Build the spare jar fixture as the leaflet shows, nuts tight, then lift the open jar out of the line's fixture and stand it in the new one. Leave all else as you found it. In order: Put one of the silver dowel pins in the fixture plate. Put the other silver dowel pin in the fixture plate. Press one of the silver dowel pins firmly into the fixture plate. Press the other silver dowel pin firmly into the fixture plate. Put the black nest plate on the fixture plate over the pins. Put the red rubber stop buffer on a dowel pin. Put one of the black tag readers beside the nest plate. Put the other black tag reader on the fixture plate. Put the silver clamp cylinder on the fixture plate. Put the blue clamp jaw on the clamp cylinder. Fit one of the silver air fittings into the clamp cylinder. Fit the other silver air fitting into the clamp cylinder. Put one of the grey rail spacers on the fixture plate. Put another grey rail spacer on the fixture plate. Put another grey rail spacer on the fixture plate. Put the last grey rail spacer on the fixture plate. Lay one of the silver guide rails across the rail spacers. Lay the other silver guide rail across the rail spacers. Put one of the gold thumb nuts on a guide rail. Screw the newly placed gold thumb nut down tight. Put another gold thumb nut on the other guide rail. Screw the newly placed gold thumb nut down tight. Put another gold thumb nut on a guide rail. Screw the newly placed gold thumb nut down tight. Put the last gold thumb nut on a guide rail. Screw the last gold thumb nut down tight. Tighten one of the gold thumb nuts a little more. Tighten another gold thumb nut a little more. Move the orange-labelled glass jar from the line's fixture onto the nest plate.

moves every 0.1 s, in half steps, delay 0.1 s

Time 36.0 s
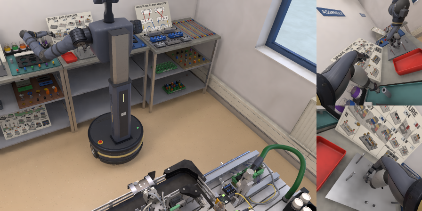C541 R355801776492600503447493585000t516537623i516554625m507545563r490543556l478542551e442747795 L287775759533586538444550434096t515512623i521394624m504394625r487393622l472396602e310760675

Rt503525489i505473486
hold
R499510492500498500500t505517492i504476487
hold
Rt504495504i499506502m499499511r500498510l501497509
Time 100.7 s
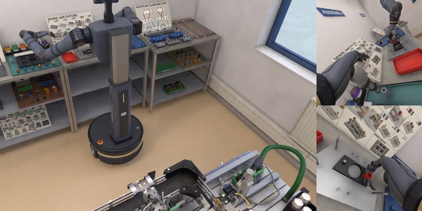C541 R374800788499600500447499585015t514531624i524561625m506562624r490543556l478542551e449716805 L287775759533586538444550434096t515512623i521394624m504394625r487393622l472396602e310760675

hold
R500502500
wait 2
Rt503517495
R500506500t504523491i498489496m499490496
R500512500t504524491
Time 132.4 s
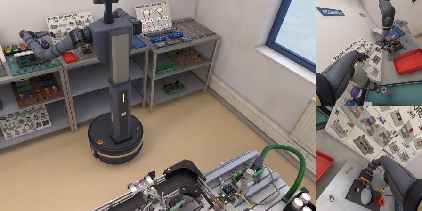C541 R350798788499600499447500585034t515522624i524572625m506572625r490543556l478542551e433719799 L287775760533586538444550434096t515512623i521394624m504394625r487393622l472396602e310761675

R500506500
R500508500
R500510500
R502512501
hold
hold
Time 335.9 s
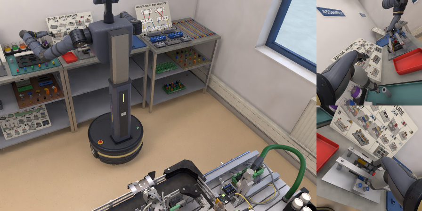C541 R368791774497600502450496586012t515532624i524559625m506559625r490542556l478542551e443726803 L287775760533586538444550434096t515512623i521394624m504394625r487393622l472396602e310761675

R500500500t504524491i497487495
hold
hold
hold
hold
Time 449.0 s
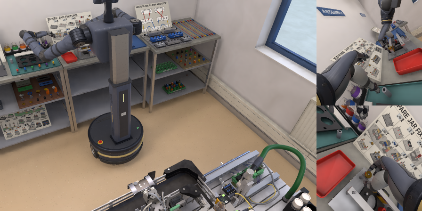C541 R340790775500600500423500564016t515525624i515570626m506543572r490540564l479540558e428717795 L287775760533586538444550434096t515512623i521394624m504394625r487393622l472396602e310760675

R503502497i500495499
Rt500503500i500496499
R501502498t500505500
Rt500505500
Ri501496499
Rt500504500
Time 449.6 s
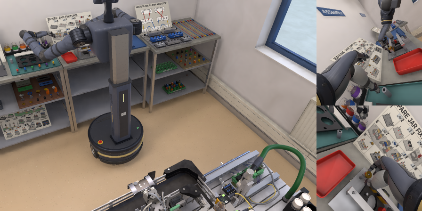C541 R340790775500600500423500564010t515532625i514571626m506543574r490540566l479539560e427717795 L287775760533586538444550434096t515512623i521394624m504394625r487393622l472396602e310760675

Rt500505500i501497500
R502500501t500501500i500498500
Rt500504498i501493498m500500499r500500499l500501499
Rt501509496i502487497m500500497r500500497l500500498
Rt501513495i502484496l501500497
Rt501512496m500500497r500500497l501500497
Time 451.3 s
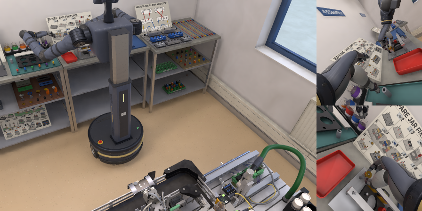C541 R340790775500600500423500564008t515534624i515569626m507545563r490542556l478542551e427717795 L287775760533586538444550434096t515512623i521394624m504394625r487393622l472396602e310760675

hold
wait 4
R501500498500506500500
R501500498500528500500
R501500498500550500500
R502500501500560500500
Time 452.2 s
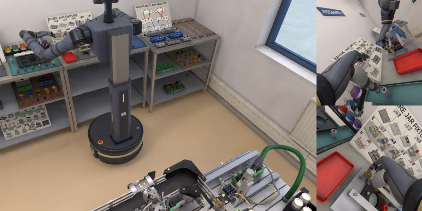C541 R339790775500600500438500578008t514534624i516570626m507545563r490542556l478542551e424718793 L287775760533586538444550434096t515512623i521394624m504394625r487393622l472396602e310760675

R502500501500562500500
R502500501501562498500
R500498500501560498500t505510497i500489497r500501499
R500498500500560500500t506511497i500488497
R500500500500560500500t507512497i501487497
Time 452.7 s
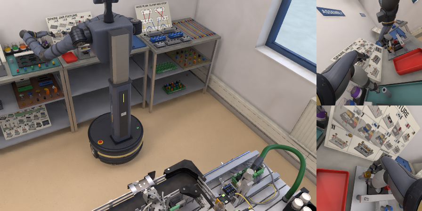C541 R339790776500600500492500600007t512534624i515568625m507545563r490543556l478542551e413722783 L287775760533586538444550434096t515512623i521394624m504394625r487393622l472396602e310760675

R500500500500554500500i501488497
R498498499500532500500t507513496i501489497
R497498500500510500500t508512496
hold
hold
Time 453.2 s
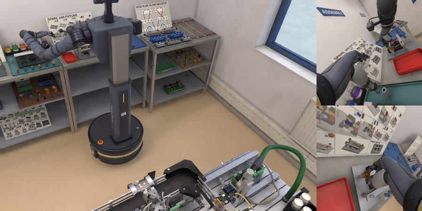C541 R340790775500600499518501598006t512535623i515566625m507545563r490543556l478542551e409724778 L287775760533586538444550434096t515512623i521394624m504394625r487393622l472396602e310760675

Rt505508498i501493499e494484498
Rt501502500i500498500
Rt500499500i500501500
Rt500498500i500502500
Rt501497500i500503500
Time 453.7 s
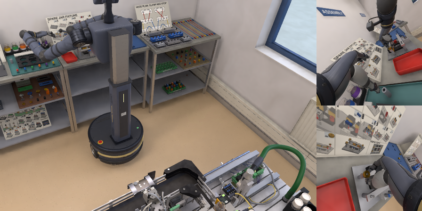C541 R340790776500600500518500598009t511533624i515568625m507545563r490543556l478542551e408722778 L287775760533586538444550434096t515512623i521394624m504394625r487393622l472396602e310761675

R497500500i500502500
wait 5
Ri500498500
Ri500496500
hold
hold
hold
Ri501497499
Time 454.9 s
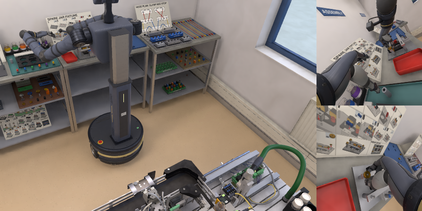C541 R339790776500600500517500599011t512531624i515568625m507545563r490543556l478542551e408722778 L287775760533586538444550434096t515512623i521394624m504394625r487393622l472396602e310761675

Rt501501500
Ri501496499
hold
Rt500497499i500499499m500500501r500499501l500500501
Rt502492500i500501500m500499505r500498504l500498504
Rt503491500m500498507l500499503
Rt502494501i500502500m500498508r500499507l501498505
Rm500498504r500499505l501500503
R500498500500494500500i500502500m500499503r500500504l500500503
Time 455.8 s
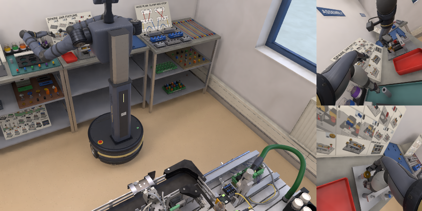C541 R339790776500600500517500599019t514522624i515570625m507543571r490541563l478540556e408722778 L287775760533586538444550434096t515512623i521394624m504394625r487393622l472396602e310761675

R502498501500484500500m500500502r500500502l500500502e513508513
R502498501500474500500r500500502e519516521
R499500502500468500500m500501502e525516523
R499498502502464501500l501500501e528518525
R500498503502464501500r500500501e530518527
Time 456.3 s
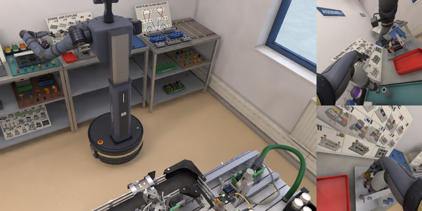C541 R339789776500600500492500600020t514522624i515572625m507543573r490540565l478540558e414725783 L287775760533586538444550434096t515512623i521394624m504394625r487393622l472396602e310760675

R500500503500464500500e531520525
R500498503499466502500l500499501e530520524
R499498502499470502500e528518520
R500498500500474500500
R500498500500482500500e515508510
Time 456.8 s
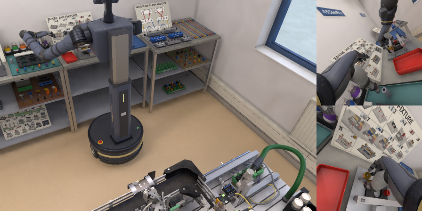C541 R339789776500600500462500593020t514522624i515572625m507543574r490540566l479539560e421730789 L287775760533586538444550434096t515512623i521394624m504394625r487393622l472396602e310760675

R498500499500488500500
hold
hold
Rt501501500
Rt501504500i500498500
R500502500t501513497i501489498m500500498r500500498l500501498
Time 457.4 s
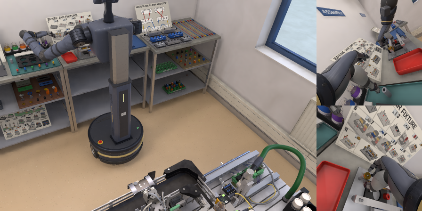C541 R339789776500600500457500590019t515523624i515571625m507543574r490540566l479539560e422731789 L287775760533586538444550434096t515512623i521394624m504394625r487393622l472396602e310760675

Rt500505500i500496500m500500501r501500500l500501500
R500500500t500503500i500497500r501500500
Rt500503500i500497500m499500501
Rt502517495i503483495m500500498r499500498l501500498
Rt503529488i504472488m500500497r499500497
Rt504531487i505471487m500500497
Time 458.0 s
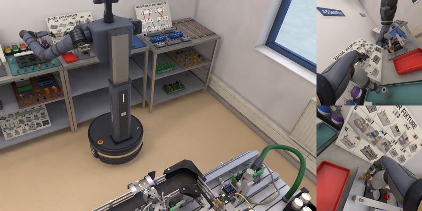C541 R339789776500600500458500591009t516530624i521564625m506543572r490540564l479540558e422731789 L287775760533586538444550434096t515512623i521394624m504394625r487393622l472396602e310760675

Rt503532486i500470486m500500497r500500497l500500498
Ri492480490m500500497r500500497l500500498
Rt506527488i499476488m500500497l501500498
R517498514t501524489i502476488m500500497r500500497l501501498 L509496505
R518500512t498515493i501478489m500500497l500501498
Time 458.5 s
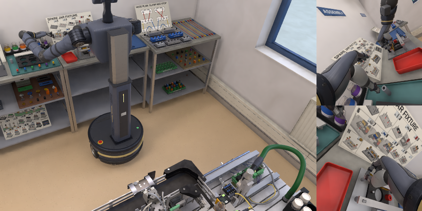C541 R336789775499600499456500590000t521547618i519555622m506543568r490540561l479540555e421731789 L286776759533586538444551434096t515512623i521394624m504394625r487393622l472396602e310760674

R520500514501508498500i502477489m500500497r500501497l500500498 L507496503
R523502513501514498500m500500497l500500498
R524502512501516498500t498517492i503475487m500501498r500501498l500501498e501512498
R525502510503516497500m500501498l500501498
R525504510501516496500t499518491m500501499r500501499
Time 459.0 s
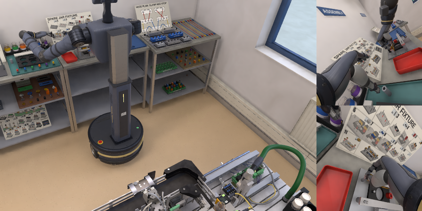C541 R336789775498600500464500593000t520548619i518555623m506544564r490541557l478541552e420732787 L286776760533586538444551434096t515512623i521394624m504394625r487393622l472396602e310761675

R524504512501516496500t499518491i504474486m500501499l500501499
R524504512501512496500r499501499 L508494499
R524504512501508496500t495492505i498502502m500499511r500499509l501498508
R525504510501508496500t495493505i498502502 L507496501
R527504511500508497500i499501502
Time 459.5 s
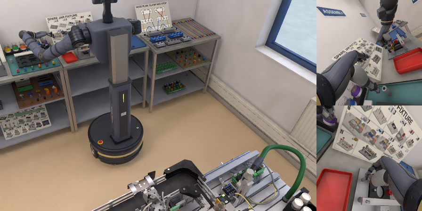C541 R336789775498600500472500596000t520547622i518554624m507543571r490540563l479540557e418732786 L286776759533586538444551434096t515512623i521394624m504394625r487393622l472396602e310760675

R525506510500508497500t495497503i498499501r500500503 L509494502
R525506510501508496500i498498501
R525508510501508496500i499497500
R527508511501508496500t497509496i501488495m500500499r500500499
R525508510501508496500t499523489i504475487m500500497r500500497l500500498
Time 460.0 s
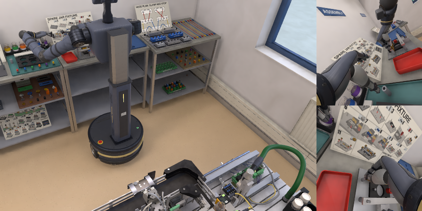C541 R336789775498600499476500597000t520545624i518553626m506543574r490540566l479539559e418732785 L286776759533586538444551434096t515512623i521394624m504394625r487393622l472396602e310760675

R525508510501508496500t500532481i506466479
R527508509501508496500t500531482i506467480m500500497r500500497l500500497
R527508509501508496500m500500497r500500497
R527508509500512497500t499528484m500500497l501500498
R528508510498514496500m500500497r500500497l501501498
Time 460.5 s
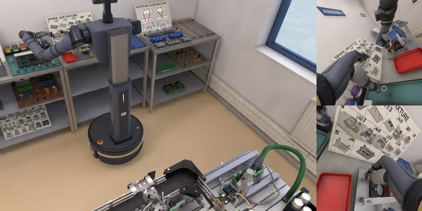C541 R335789775497600500481499598000t522550622i518552625m506543569r490540561l479539556e416733784 L286776759533586538444551434096t515512623i521394624m504394625r487393622l472396602e310760675

R527508509499512494500m500500497r500500497l500501498
R528506507501510496500m500500497l500500498
R510496500499498502500i506469481m500500497r500501497l500500498
Rm500500497l500500498
Rm500501498l500501498
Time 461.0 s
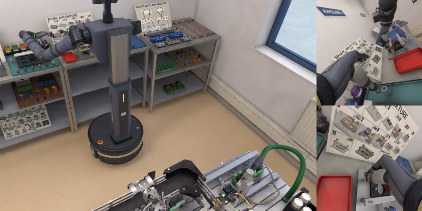C541 R335789776496600499483500599000t523551622i517550625m506544564r491541557l479540552e416733783 L287776760533586538444550434096t515512623i521394624m504394625r487393622l472396602e310760675

Rr499501499
R510496500m500501499r499501499l500501499 L503498497
R508496499t496524486i506472484m500501499r499501499
R506496499t496522487i506474485r500501499
R504492498t495521488i505475486 L504496498
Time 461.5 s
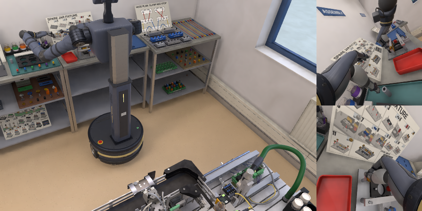C541 R335789776497600499483500599000t524550622i517550625m506545563r490542556l478541551e416733783 L287775760533586538444550434096t515512623i521394624m504394625r487393622l472396602e310760675

R503482497t495520489i505476487
R503474497r500501500
R503472500t495520490i505477488
R502478501t495519490 L502500501
R500488500
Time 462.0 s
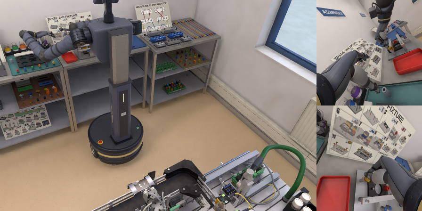C541 R335783775497600499484500599000t523550622i517549624m506545563r490543556l478541551e415730783 L287775759533586538444550434096t515512623i521394624m504394625r487393622l472396602e310760675

R499496502i504478488 L500500503
hold
hold
Rt497518491i503483492
Rt494508496i501493497m500498506
Rt493483504i499519504m499500530r500499502l500500501
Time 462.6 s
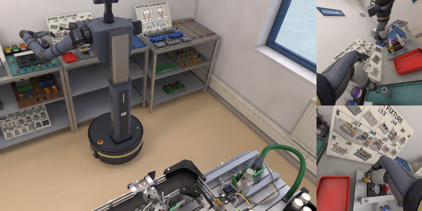C541 R335783776497600499484500599000t524550622i517550625m506545563r490543556l478541551e415729783 L287775760533586538444550434096t515512623i521394624m504394625r487393622l472396602e310760675

Rt493462505i504544503m498523554r500500503l501499502
Rt493443501i506549500m500558555r500496506l501498505
Ri506533498m501555534r500499505l501498507
Rt498471496i504516497
Rt499487497i502508498m501517500r500500502
